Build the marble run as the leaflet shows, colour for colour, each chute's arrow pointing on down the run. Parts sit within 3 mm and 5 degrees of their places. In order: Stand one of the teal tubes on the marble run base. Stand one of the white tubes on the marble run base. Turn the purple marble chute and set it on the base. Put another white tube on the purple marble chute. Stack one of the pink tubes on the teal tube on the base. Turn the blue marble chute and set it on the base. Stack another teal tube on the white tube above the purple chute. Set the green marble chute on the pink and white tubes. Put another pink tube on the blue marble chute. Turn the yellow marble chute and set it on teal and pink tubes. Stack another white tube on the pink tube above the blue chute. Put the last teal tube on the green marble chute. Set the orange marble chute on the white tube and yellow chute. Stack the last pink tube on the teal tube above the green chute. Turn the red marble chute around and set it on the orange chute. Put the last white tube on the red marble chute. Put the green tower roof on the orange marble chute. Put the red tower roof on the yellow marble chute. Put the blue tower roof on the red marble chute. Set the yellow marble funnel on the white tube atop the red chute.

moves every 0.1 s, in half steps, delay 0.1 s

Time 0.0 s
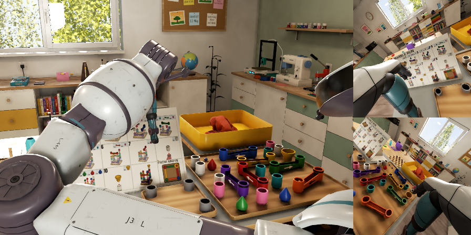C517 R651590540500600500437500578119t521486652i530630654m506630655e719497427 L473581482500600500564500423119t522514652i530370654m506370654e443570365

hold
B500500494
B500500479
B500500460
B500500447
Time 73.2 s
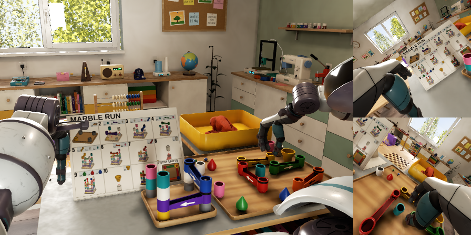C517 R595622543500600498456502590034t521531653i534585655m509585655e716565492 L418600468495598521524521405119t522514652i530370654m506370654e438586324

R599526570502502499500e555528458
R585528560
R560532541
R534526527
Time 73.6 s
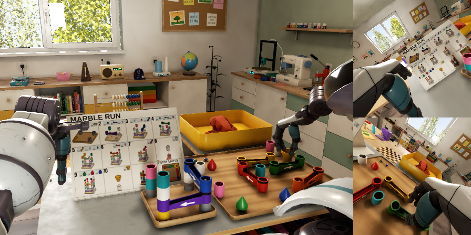C517 R613627556501600499457502590034t521531653i534585655m509585655e728571484 L418600468495598521524521405119t522514652i530370654m506370654e438587324

R514518511
hold
hold
hold
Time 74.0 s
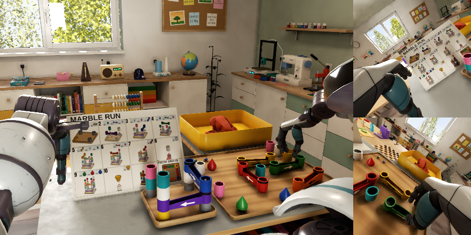C517 R616630558501600499457501590034t521531653i534585655m509585655e730573482 L418600468495598521524521405119t522514652i530370654m506370654e438587324

R500500500
R499510503
R499524503
R499540503
R498550501
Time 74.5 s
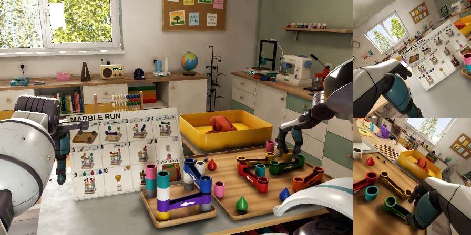C517 R616632558501600499457501590034t521531653i534585655m509585655e730573482 L418600468495598520524521405119t522514652i530370654m506370654e438587324

R500550500500502500500
R499542498
R500530500500500500500
R500520500
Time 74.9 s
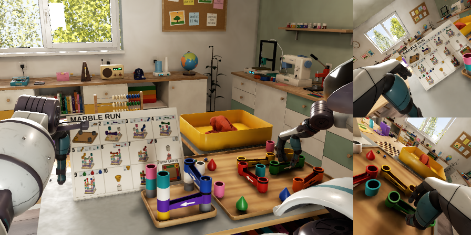C517 R616641558501600499457501590034t521531653i534585655m509585655e730576483 L418600468495598520524521405119t522514652i530370654m506370654e437587324

R500510500
hold
R500500500
hold
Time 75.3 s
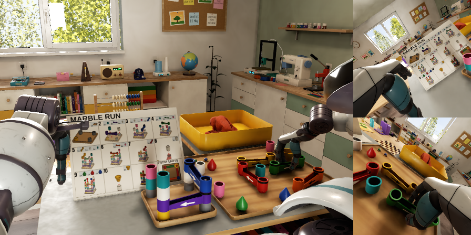C517 R616644558501600499457502590034t521531653i534585655m509585655e730576483 L418600468495598520524521405119t522514652i530370654m506370654e438587324

hold
Rt500502500i500497500m500496500
Rt500506500i500495500m500495500
Rt500509500i500495500m500495500
Rt500504500i500495500m500495500
Rt500499500i500495500m500495500
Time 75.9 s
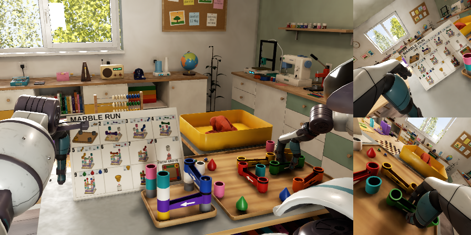C517 R616644558501600499457502590024t521536653i534581655m509581655e730576483 L418600468495598520524521405119t522514652i530370654m506370654e438587324

Rt501509497i499495498m500495497
Rt502523492i498491496m500491495
R500496500t503531489i498488496m499488494
R500480500i498487496e501490502
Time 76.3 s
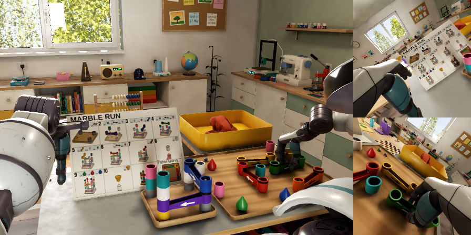C517 R616644558501600499457502590020t522538652i533578654m509578654e730576483 L418600468495598520524521405119t522514652i530370654m506370654e438587324

R500458500t503530489i498485495m499486494e501486497
R495434498e499480498
R488418495e495480503
R463414485500502500500t503529489i499485495e479472515
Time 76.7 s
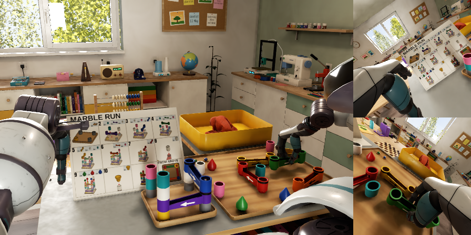C517 R616637558501600499457501590019t522539652i533578654m509578654e730574482 L418600468495598520524521405119t522514652i530370654m506370654e438586324

R435424475t503528490m499487495e461464529
R405442464
R388456457499502498500t502527491i498486496
R378468450
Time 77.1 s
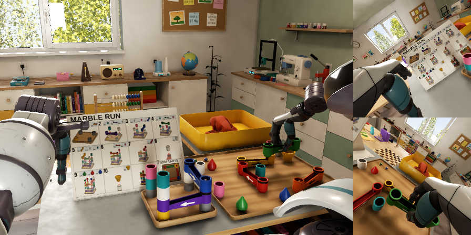C517 R607623555500600499458501591019t522539652i534578654m509578654e723568487 L418600468495598520524521405119t522514652i530370654m506370654e437587324

R377474449500504500500t502525491i498487496m500488495e402454555
R376476451t502524492e396454551
R376474451500504500500t502523492i498488496e391452547
R377480449500504500500t502522492m499489495e387460542
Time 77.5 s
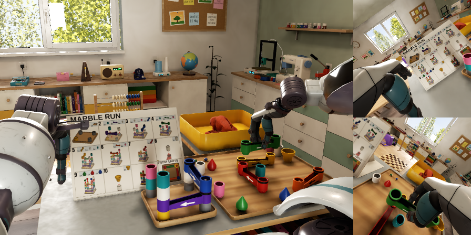C517 R580616544501600499460501592019t522539652i533578654m509578654e704559498 L418599468495598520524521405119t522514652i530370654m506370654e438586324

R375476450t502522493i499489496m499489496e381460536
R376476451501502502500e379466531
R376476451501504502500i499488496e376468526
R377476449500504500500t502523492m499488495e372466518
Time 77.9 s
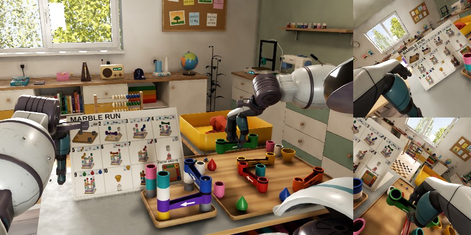C517 R555612535501600499462501593019t522539652i534578654m509578654e681551506 L418600468495598520524521405119t522514652i530370654m506370654e438587324

R377476449500504500500e369468511
R378476450e373466502
R378476450501504502500e370474497
R378476450t502525491e371476490
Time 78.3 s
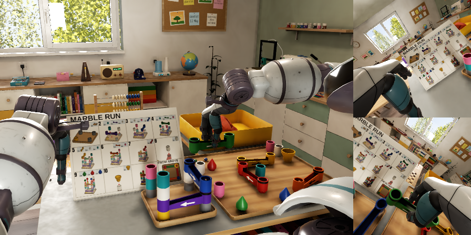C517 R531607525501600499465502594019t521539652i534578654m509578654e655545509 L418600468495598520524521405119t522514652i530370654m506370654e438586324

R378480450e371484485
R389484454501502502500e382484480
R403492460e400490480
R432502472
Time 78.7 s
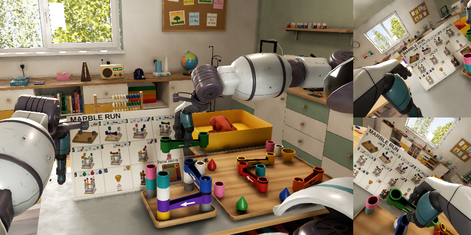C517 R506603515501600499467501594019t521539652i534578654m509579654e630541506 L418600468495598520524521405119t522514652i530370654m506370654e438586324

R458510483
R483510493
hold
hold
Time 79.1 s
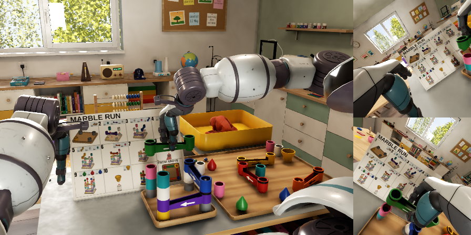C517 R496604511501600499467501595019t521539652i534578654m509579654e619541504 L418600468495598520524521405119t522514652i530370654m506370654e438586324

hold
hold
R503518496
R503538492
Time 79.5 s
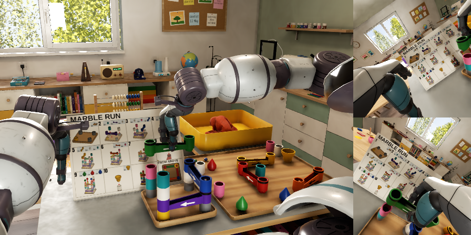C517 R496604511500600500467501595019t521539652i534578654m509579654e619541504 L418600468495598520524521405119t522514652i530370654m506370654e438586324

R504546491499502498500
R501538493e495512503
R501526497e496504500
R501520497
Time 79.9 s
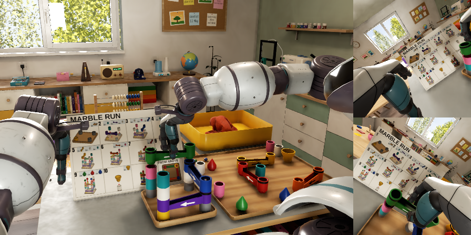C517 R497612510501600499468501595019t521539652i534578654m509579654e619544505 L418600468495598520524521405119t522514652i530370654m506370654e438586324

R502512499
R500510500
R500510500
R500510500
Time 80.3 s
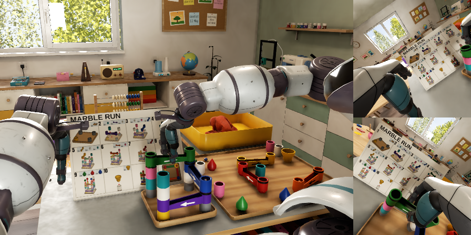C517 R497615509501600499468501595019t521539652i534578654m509579654e618545505 L418600468495598520524521405119t522514652i530370654m506370654e438586324

hold
Rt503524492
hold
hold
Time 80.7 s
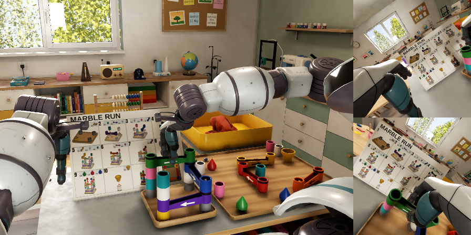C517 R497616509501600499468501595019t521539652i534578654m509578654e618546505 L418600468495598521524521405119t522514652i530370654m506370654e438586324

Rt501513496i499494498m500494497
Rt499500500i500499500m500499500
Rt500499500i500501500m500501500
hold
Rt500500499i500501500m500501500
R500498500i500501500m500501500
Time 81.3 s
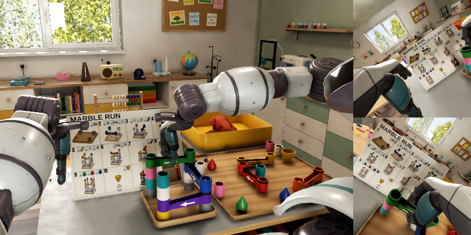C517 R497616509501600499468501595023t521536653i534580654m509580654e618546505 L418600468495598520524521405119t522514652i530370654m506370654e438586324

R500482500t500496500i500505500m500505500
R503460501t500497501i500503500m500503500
R520442499t500494501i500505500m500505500e522470495
R544436498500502500500t500492500i500507500m500506500e541464497
